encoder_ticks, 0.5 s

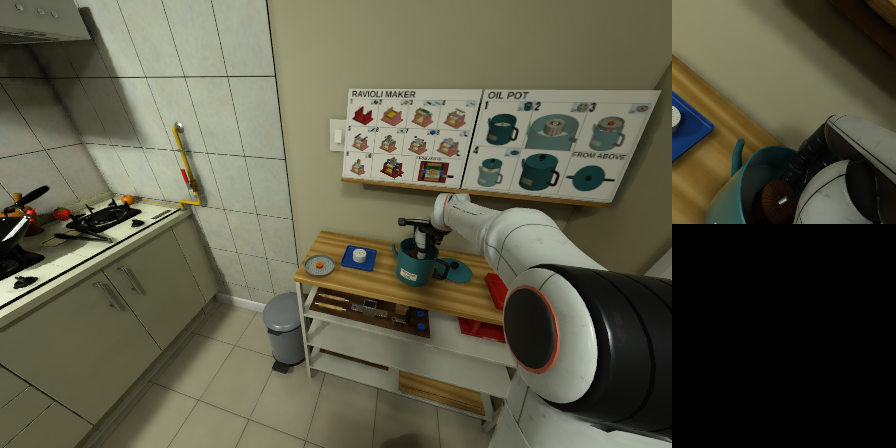R joints 2 10 100 -7 36 -13, 701 1 901, 3 -1 -100, 100 0 3, 29, tips 22 32 177, 22 102 178, 9 62 105, -14 57 93, -30 56 85. Torso joints 330. Camera 30 173 1419, 83 16 -53, 19 -98 0
2073,2160,3189,1966,2456,1904,29,22,32,177,22,102,178,9,62,105,-14,57,93,-30,56,85,330

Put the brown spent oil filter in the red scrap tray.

2072,2148,3153,1948,2511,1893,12,23,50,173,24,85,174,9,61,96,-14,57,86,-29,57,77,330
